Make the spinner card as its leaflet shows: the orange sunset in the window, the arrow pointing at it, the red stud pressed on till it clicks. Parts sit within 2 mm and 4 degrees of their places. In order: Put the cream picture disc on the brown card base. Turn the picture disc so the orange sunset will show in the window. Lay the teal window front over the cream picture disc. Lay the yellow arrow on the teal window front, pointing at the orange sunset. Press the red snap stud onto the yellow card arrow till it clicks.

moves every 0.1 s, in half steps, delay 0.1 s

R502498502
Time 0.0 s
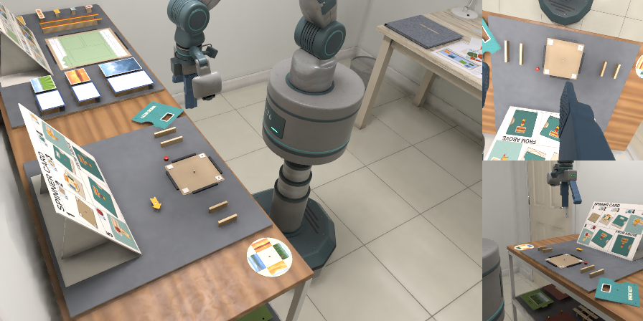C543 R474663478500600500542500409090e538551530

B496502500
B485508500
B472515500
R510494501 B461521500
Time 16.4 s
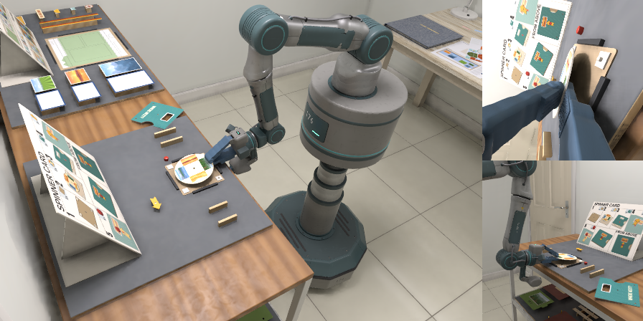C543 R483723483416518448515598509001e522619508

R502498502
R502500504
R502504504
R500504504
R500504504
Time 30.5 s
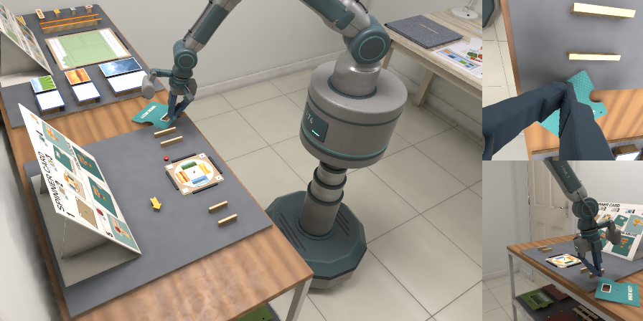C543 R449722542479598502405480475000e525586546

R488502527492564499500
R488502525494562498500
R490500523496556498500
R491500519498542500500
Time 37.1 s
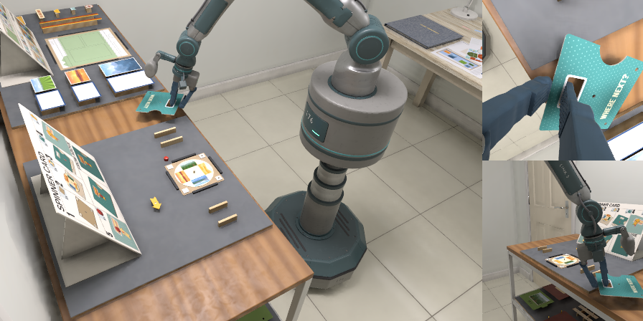C543 R449722559477597499403477511017e525585558

R512492479502444498500
R512494479500442498500
R512494479498442500500
R512492479498444502500
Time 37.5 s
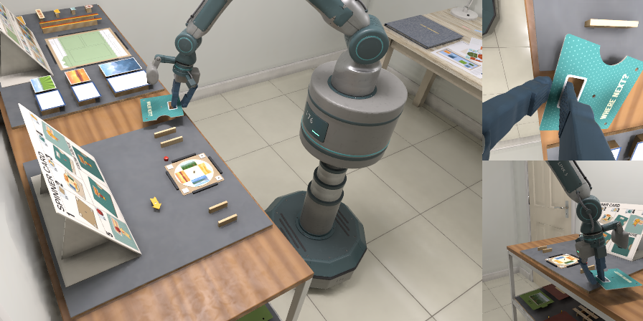C543 R451721555480598492407479470017e525584558

R512492479498444504500
R514492479496442506500
R512494477494442506500
R510494475494444506500
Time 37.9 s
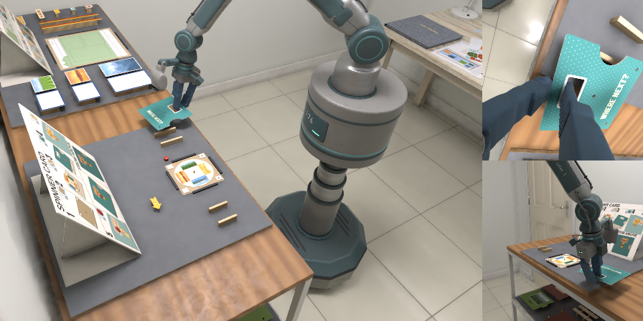C543 R453720550483597483429476434017e526584559

R508494469496444506500
R507494463496444504500
R505496456498444502500
R502498452500444500500
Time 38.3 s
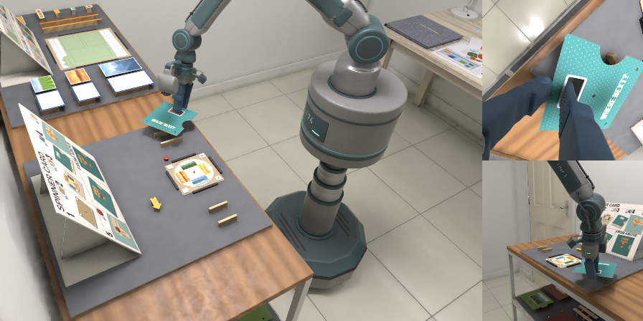C543 R455719544488596474463471412017e525585558

R500496452500442500500
R500496454500442500500
R502496454500444500500
R502498452500444500500
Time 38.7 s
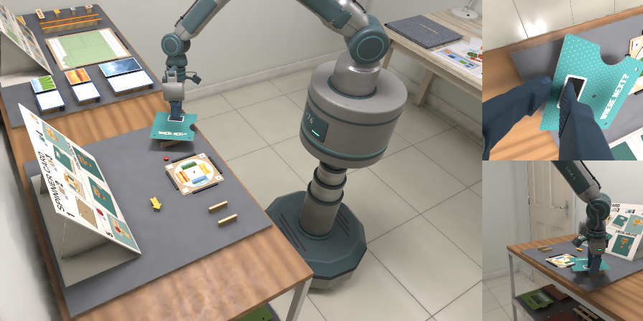C543 R454719534500596472504472404017e522590553

R500498452500444500500
R500498454498444500500
R500496454498444500500
R502498452500444500500
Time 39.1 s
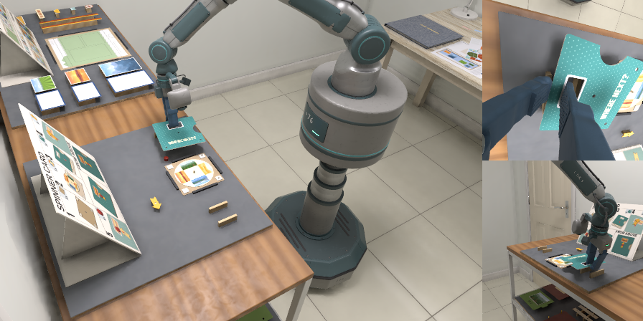C543 R453719523512596474544472415017e519596547

R506498449500446500500
R512500445500446502500
R517498440500444504500
R521500438500444504500
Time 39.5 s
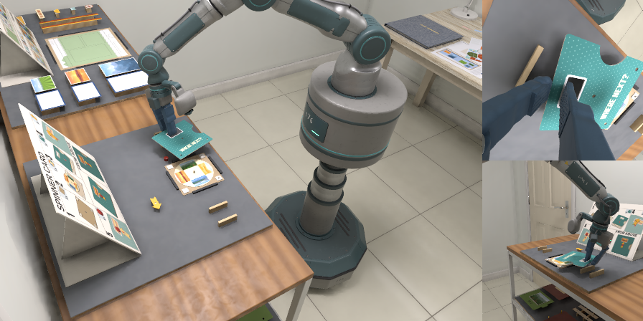C543 R454719512522596481575472441017e517602538

R523500436500444504500
R523502436500444504500
R523500434500444504500
R523500436500444504500
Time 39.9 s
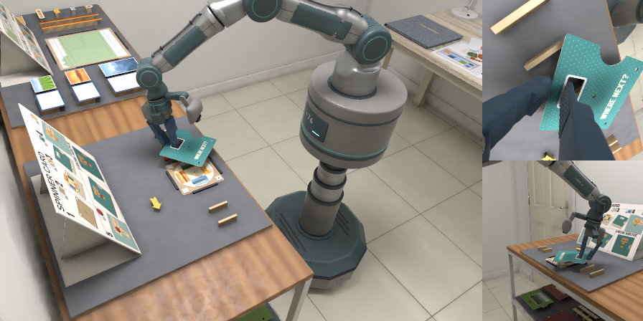C543 R458720498524597492594474478017e519605527

R523500436500444504500
R523502436500446504500
R521502436500446504500
R519504440500448502500
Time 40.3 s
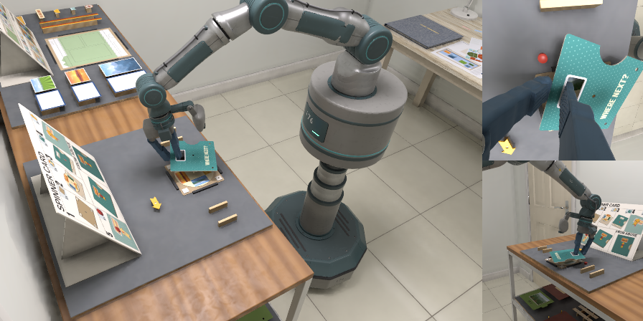C543 R462721484523597503595477519017e522608516

R516510451500458502500
R513518465500470502500
R509518481500482502500
R504514494498492500500
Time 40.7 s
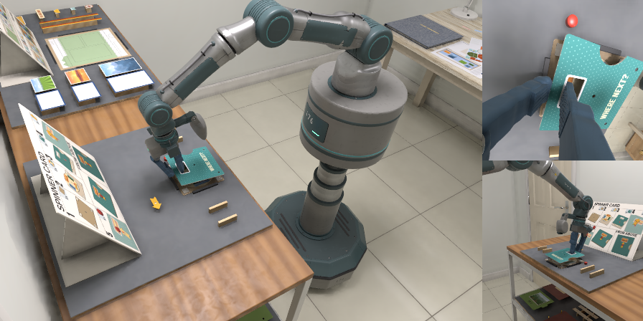C543 R465724473519598510585478548017e524613507

R502508500
hold
hold
hold
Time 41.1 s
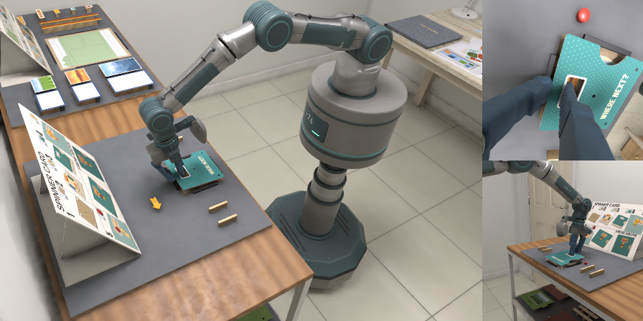C543 R465726472519598510583479552017e524614506

hold
hold
R502496504
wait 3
R502500502
R502504502502500502500
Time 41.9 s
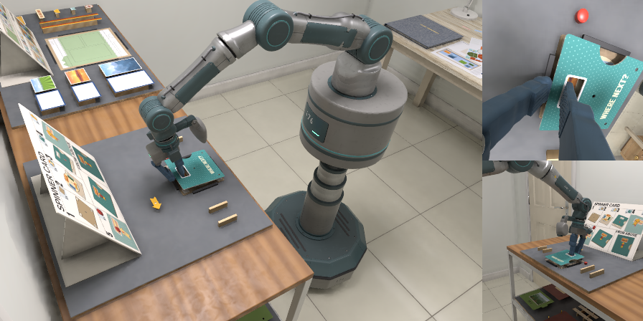C543 R465726472519598510583479552017e524614506

R500506502
R502506500
R502506502
R502504502
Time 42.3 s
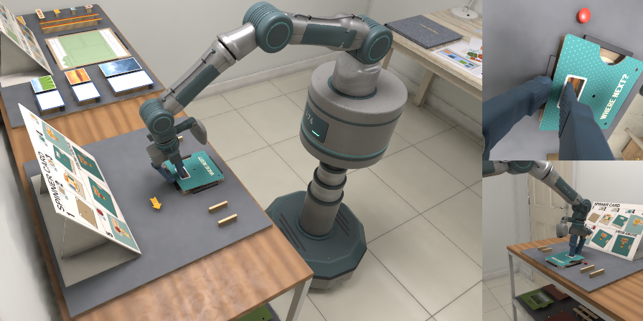C543 R465727472518598511583479551017e524615506

R502504502
R502506502
R502504502
R502496502
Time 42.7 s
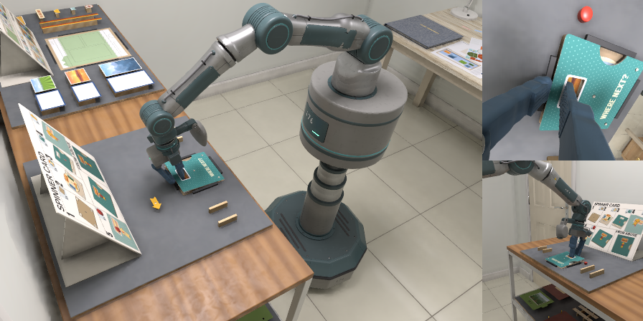C543 R465729472518598511583479551017e524616506

hold
hold
R502498502
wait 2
R504498502
R504498504
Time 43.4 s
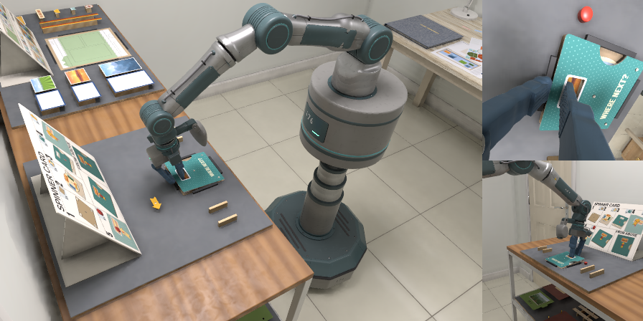C543 R465729472518598511583479551017e524616505

hold
R504498504498500500514
R504498504498500500506
R504498504500500500500
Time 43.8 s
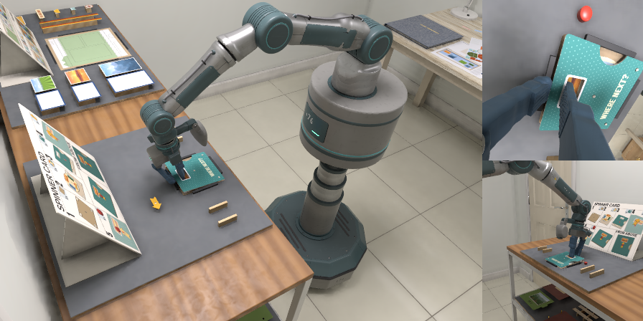C543 R465729472518598511583479551018e524615506

hold
hold
hold
hold
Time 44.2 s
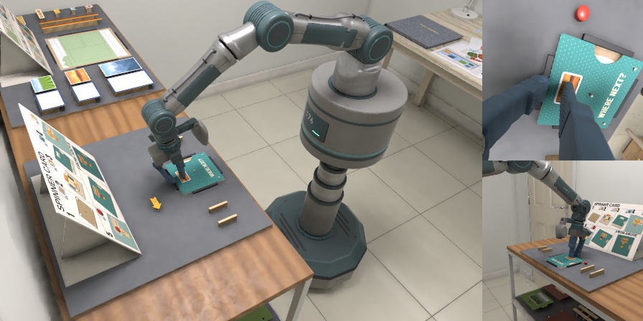C543 R465728472518598511583479551022e524615506

hold
R502494502
R502486500500502502535
R500476494498508506500
R497470488495516512500
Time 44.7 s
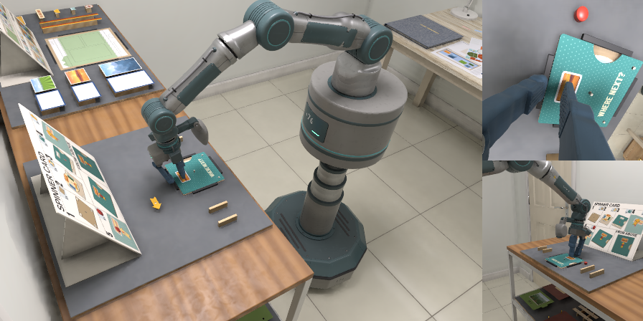C543 R465727472517598510584480550023e525614506

R492474479490528523500
R490480469486538529500
R487484463482544529500
R485486459478548530500
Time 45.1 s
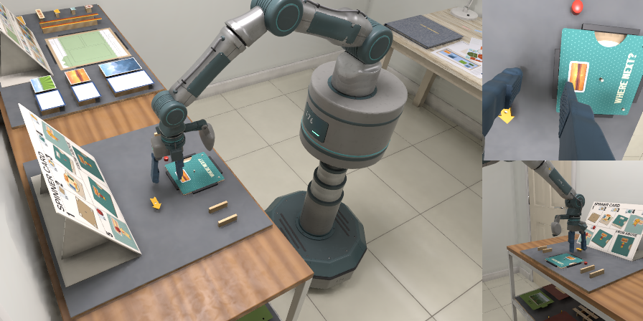C543 R463722466501600501595499530057e529603506

R485486459472548528500
R485486459470546526500
R485488463471546518500
R487492463475548508500
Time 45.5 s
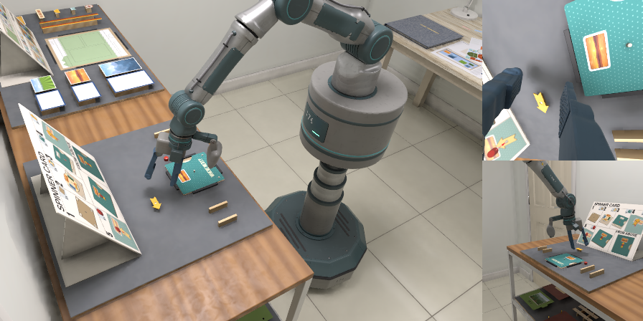C543 R459720457478596486597521492057e534595506

R491498465483548493500
R493502464490548479500
R495506466496548470500
R495508466499548466500
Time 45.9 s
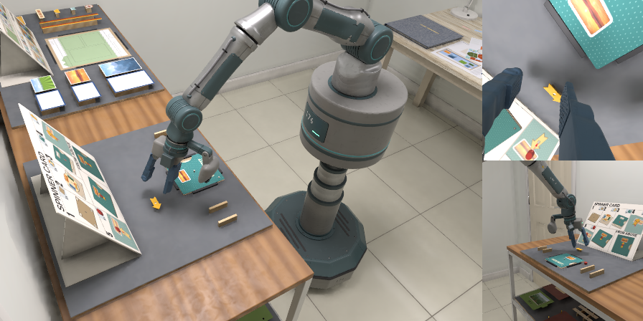C543 R457720449480597484589511455057e533599503

R495508466501546466500
R496508468502546468500
R496508470500542472500
R496506472500538478500
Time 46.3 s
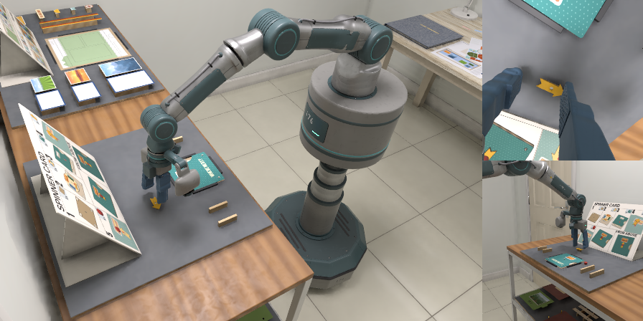C543 R455723442500599488567491427057e528617499

R498504478499528484500
R501502488499516490500
hold
R502498502498502500500
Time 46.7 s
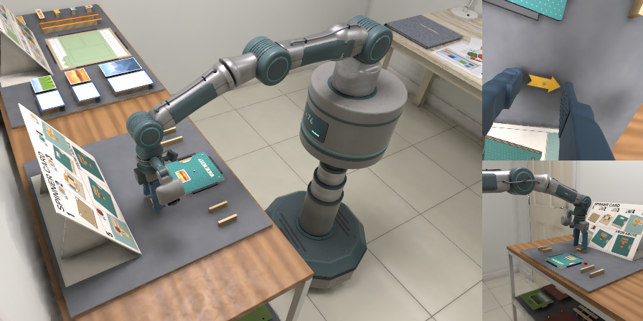C543 R454724437508599487552485416057e525635497

hold
hold
hold
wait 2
R504496506
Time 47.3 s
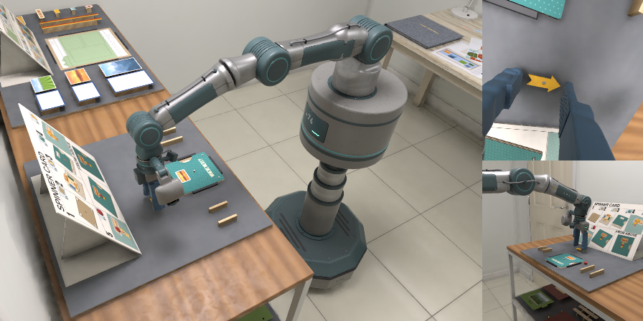C543 R454724437508599487551484416057e525636498

hold
hold
hold
R504506504
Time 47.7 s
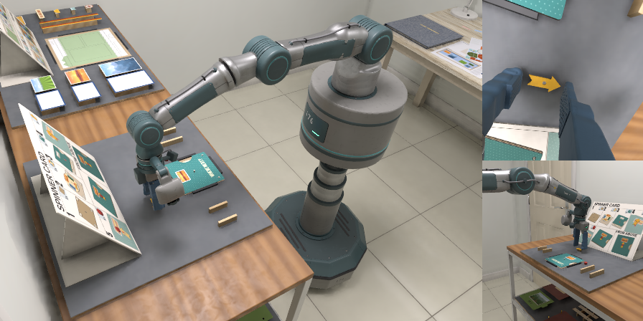C543 R454724437508599486551484416057e525635498

R504514504
R504516504
R504510504
R502504506
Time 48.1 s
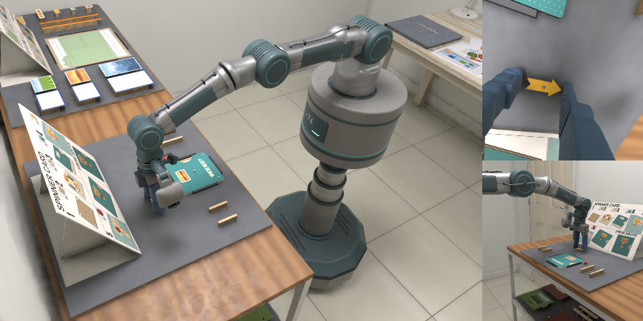C543 R454727437508599487551484416057e525637497

hold
R502498506
R504498506500498500488
hold
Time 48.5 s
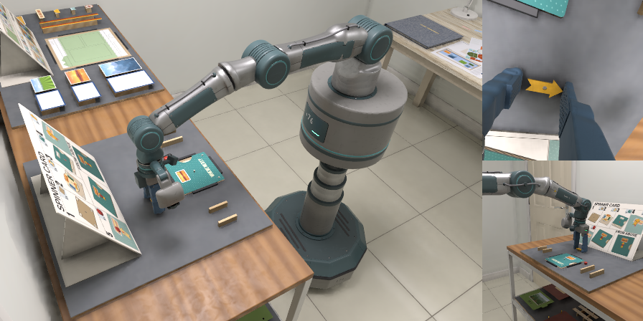C543 R454728437508599487552484416057e525638498

R504496504500500500500
hold
hold
hold
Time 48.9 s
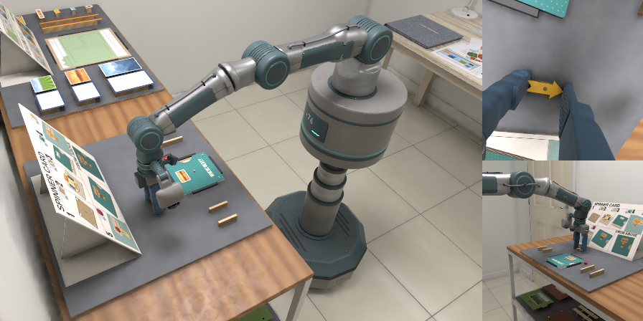C543 R454728437508599487552484416047e525638498

R504496504500500500507
hold
hold
R504494504
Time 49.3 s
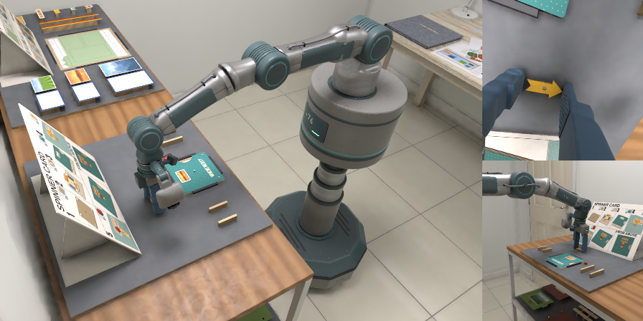C543 R454728437508599487552484416054e525639498

hold
hold
R502496506500500500491
hold
